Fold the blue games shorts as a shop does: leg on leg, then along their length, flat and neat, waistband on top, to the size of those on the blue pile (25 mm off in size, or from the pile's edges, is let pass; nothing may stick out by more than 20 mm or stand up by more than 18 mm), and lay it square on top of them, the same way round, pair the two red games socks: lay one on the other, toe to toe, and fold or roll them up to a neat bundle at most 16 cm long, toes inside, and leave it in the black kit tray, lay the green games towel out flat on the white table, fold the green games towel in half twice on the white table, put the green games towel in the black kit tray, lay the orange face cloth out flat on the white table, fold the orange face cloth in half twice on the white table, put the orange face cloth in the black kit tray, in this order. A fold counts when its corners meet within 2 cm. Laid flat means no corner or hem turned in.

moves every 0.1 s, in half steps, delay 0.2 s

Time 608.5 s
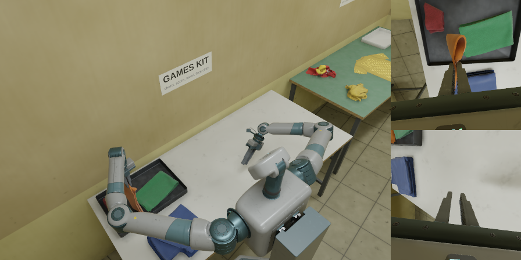C544 R556868546453581464564559550020e663793536 L386830485500600500574500567006e404772402

hold
L501498496
hold
hold
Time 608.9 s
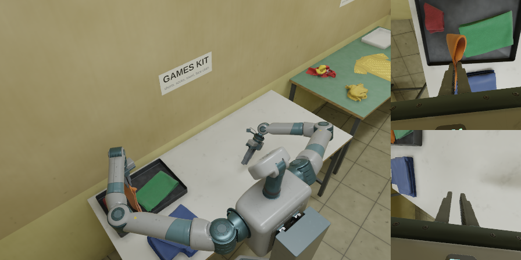C544 R556868546453581464564559550020e663793536 L386830485500600500574500567006e404772402

hold
hold
hold
hold
hold
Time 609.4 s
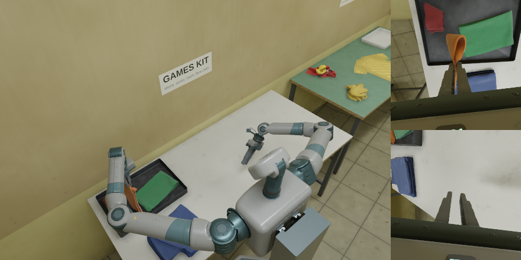C544 R556868546453581464564559550020e663793536 L386830485500600500574500567006e404772402

L501498498502502497500
L500498497505502494500
L500498497511502488500
L497498498518500483500
L498498496523500477500
